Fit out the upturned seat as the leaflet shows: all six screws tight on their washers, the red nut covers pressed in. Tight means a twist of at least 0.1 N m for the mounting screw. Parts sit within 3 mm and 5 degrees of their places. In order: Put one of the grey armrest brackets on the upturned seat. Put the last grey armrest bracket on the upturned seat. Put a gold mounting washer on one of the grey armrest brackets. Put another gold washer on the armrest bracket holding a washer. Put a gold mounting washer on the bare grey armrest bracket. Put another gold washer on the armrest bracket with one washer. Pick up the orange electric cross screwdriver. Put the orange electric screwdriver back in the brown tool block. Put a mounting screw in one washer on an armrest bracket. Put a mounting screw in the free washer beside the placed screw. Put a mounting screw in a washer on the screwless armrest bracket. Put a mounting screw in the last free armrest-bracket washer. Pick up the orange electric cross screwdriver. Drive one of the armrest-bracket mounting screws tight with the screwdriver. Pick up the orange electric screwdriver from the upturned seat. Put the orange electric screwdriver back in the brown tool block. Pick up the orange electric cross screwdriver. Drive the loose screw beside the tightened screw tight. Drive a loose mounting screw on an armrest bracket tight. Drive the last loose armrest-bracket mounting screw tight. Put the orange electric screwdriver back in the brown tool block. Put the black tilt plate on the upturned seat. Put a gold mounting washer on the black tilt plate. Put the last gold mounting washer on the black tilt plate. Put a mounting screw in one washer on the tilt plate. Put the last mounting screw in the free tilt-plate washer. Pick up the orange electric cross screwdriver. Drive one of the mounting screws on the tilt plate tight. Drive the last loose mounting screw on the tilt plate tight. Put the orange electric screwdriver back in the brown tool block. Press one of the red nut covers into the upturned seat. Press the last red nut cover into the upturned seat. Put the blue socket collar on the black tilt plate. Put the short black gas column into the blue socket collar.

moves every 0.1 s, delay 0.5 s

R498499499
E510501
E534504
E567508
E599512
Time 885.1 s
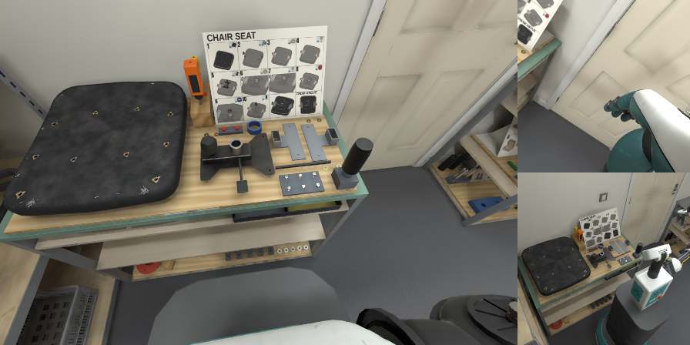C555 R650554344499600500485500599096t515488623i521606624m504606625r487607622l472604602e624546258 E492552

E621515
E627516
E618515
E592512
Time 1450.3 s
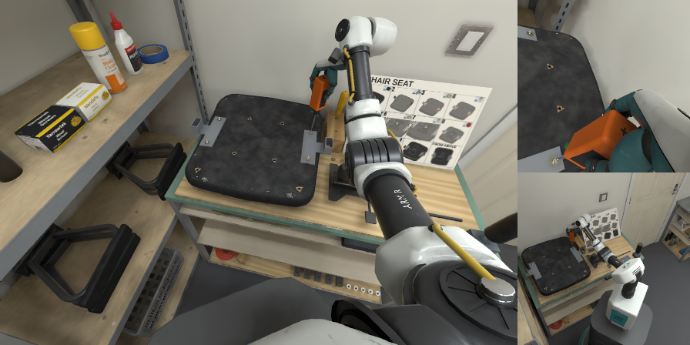C550 R552598418499600503446497584035t515520624i523571626m506571625r490542556l478542551e557582324 E480550

R499497498
hold
hold
hold
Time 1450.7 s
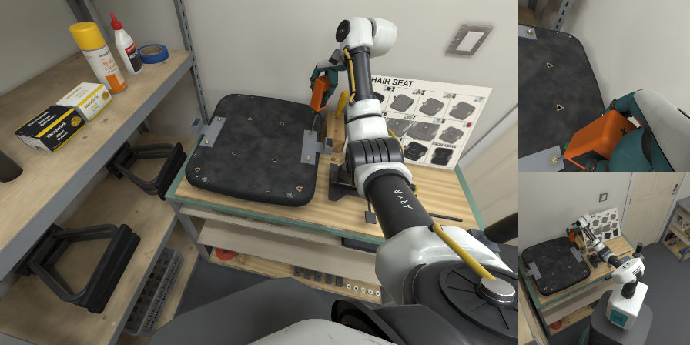C550 R553598418499600503446497584036t515520624i523571626m506571625r490543556l478542551e558582324 E480550

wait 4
R499498498
hold
R499497497
R499497497
hold
hold
R499497499
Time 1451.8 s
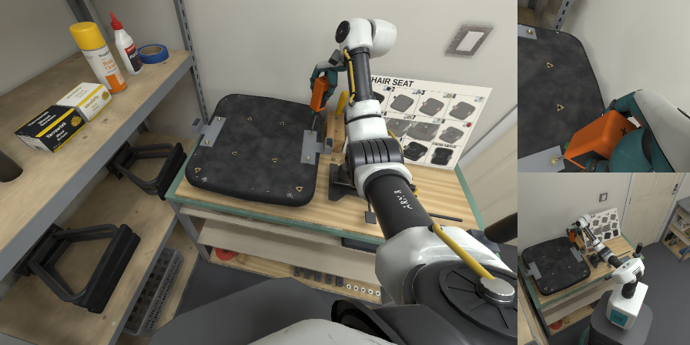C550 R553599418499600503446497584036t515520624i523571626m506571625r490543556l478542551e558582324 E480550

hold
R499497498
hold
R500497497
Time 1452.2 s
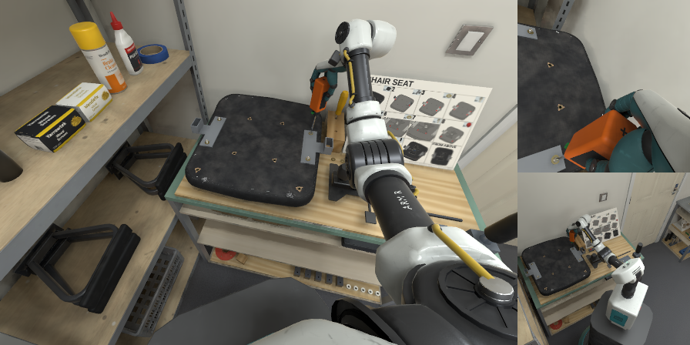C550 R553599418499600503446497584036t515520624i523571626m506571625r490543556l478542551e558583324 E480550

hold
hold
R499498498
hold
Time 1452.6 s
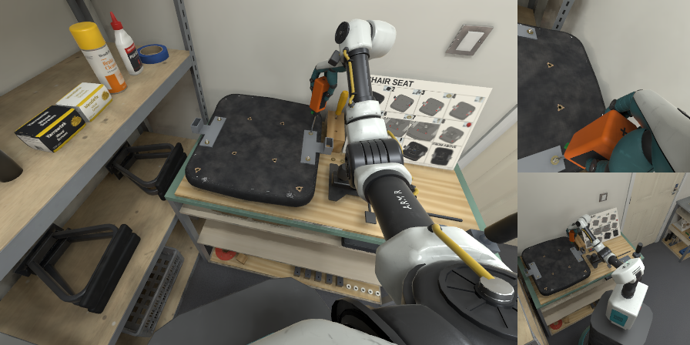C550 R553599418499600503446497584036t515520624i523571626m506571625r490543556l478542551e558582324 E480550

hold
hold
R499498499
hold
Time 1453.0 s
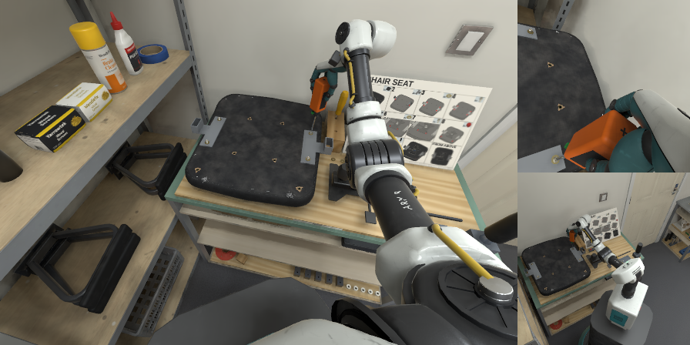C550 R553599418499600503446497584036t515520624i523571626m506571625r490543556l478542551e558583324 E480550

hold
hold
hold
R500498498
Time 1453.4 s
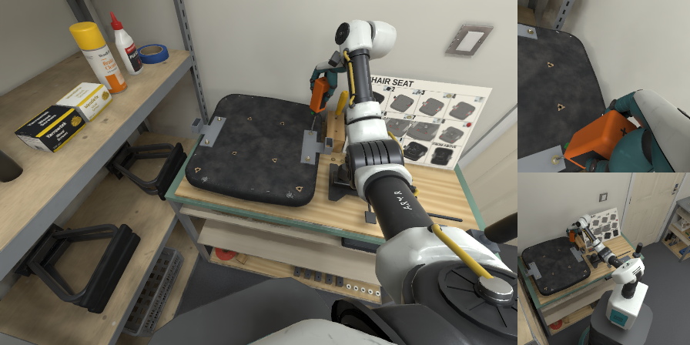C550 R553599418499600503446497584036t515520624i523571626m506571625r490543556l478542551e558583324 E480550

hold
hold
hold
hold
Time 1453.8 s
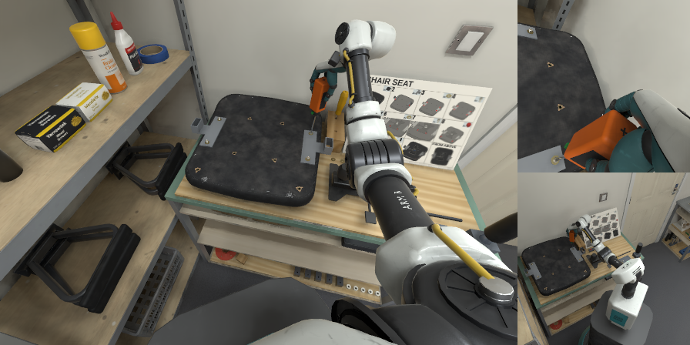C550 R553599418499600503446497584036t515520624i523571626m506571625r490543555l478542551e558583324 E480550

hold
hold
hold
hold
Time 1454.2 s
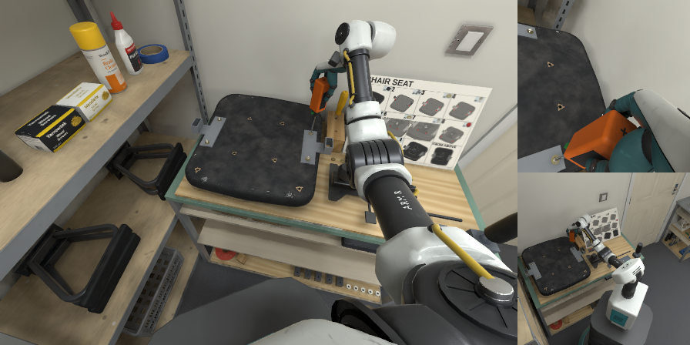C550 R553599418499600503446497584036t515520624i523571626m506571625r490543555l478542551e558583324 E480550

hold
hold
hold
hold
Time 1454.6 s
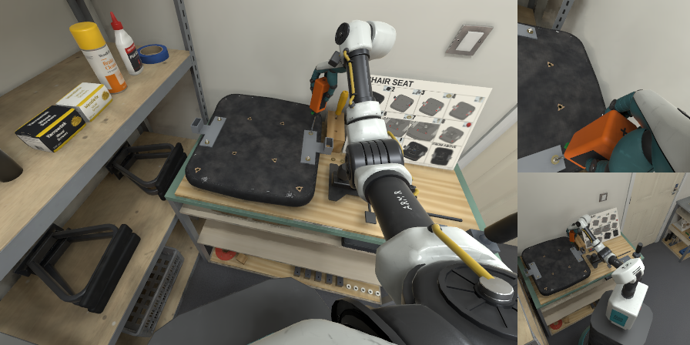C550 R553599418499600503446497584036t515520624i523571626m506571625r490543555l478542551e558583324 E480550

hold
hold
hold
hold
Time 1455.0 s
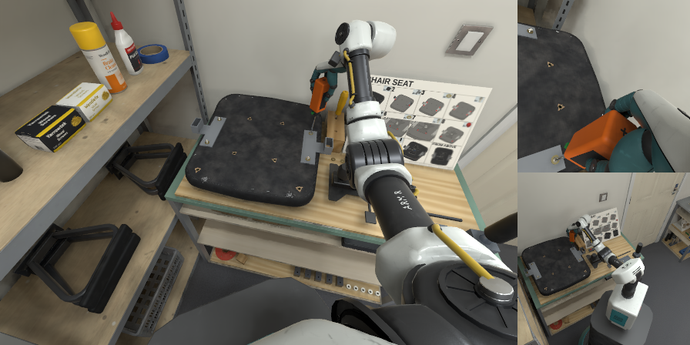C550 R553599418499600503446497584036t515520624i523571626m506571625r490543555l478542551e558583324 E480550

hold
hold
hold
hold
